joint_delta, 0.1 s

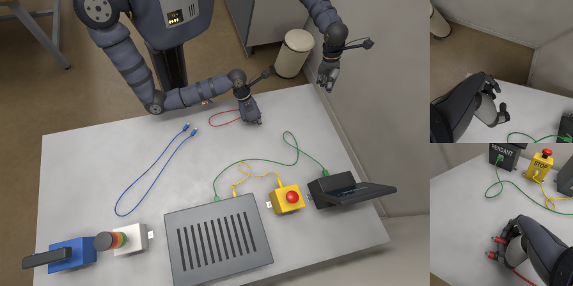R joints 26 -2 -66 93 -2 -83 92, 422 154 0, -7 40 -91, 95 -25 -18, 4, tips 18 33 106, 18 60 108, 6 43 74, -10 40 66, -22 39 59. L joints 16 66 -22 105 57 -71 145, 538 405 108, 61 -51 -61, 14 -69 71, 14, tips 17 -27 106, 17 -68 108, 6 -44 74, -10 -40 66, -21 -40 59. Torso joints 782. Base. Camera 710 -274 826, -31 23 -92, 55 83 2

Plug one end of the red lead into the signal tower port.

R499500498499497501502497t500501500i500497500m500500500r500500500l500500501 L500500500500500500500499t500500500i500500500m500500500r500500500l500500500 B500500500
